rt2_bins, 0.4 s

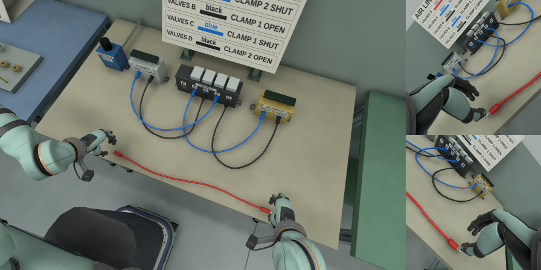R 409 -505 77, 0 0 -100, 100 -2 0, 25, tips 13 21 104, 20 58 105, 5 58 105. L 419 25 77, 0 0 -100, -100 2 0, 25, tips 13 -20 104, 20 -58 105, 5 -58 106. Base. Camera 332 -325 687, 35 12 -93, 33 -94 0

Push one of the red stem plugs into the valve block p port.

0 128 131 111 128 128 128 175 128 128 128 128 128 128 128 128 128 127 124 112 128 128 121 176 128 128 128 128 128 128 128 128 128 128 128 128
